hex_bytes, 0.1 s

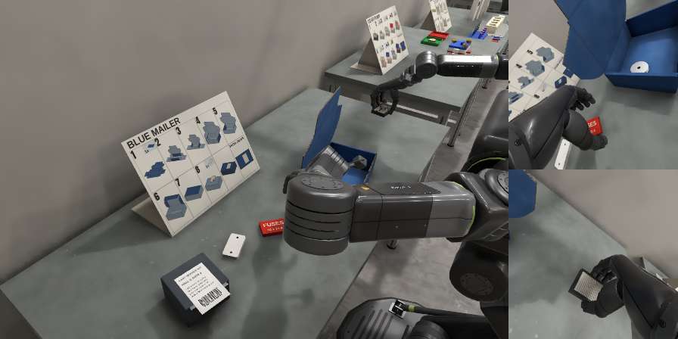R 501 625 1239, -1 100 0, -74 0 67, 49, tips 15 14 124, 21 77 125, 4 78 125, -13 78 121, -28 74 109. L 147 662 741, 0 100 -1, 35 -1 -94, 70, tips 15 -4 124, 21 -89 125, 4 -90 125, -13 -90 121, -28 -92 108. Base. Camera 1550, 0 60 80, 100 -1 0

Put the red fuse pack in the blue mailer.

800800800800800800A618008008008008008008008008008008008008008008007427BA84F7FB7FB86843B800800800800800800800800800800800800800800800800800800
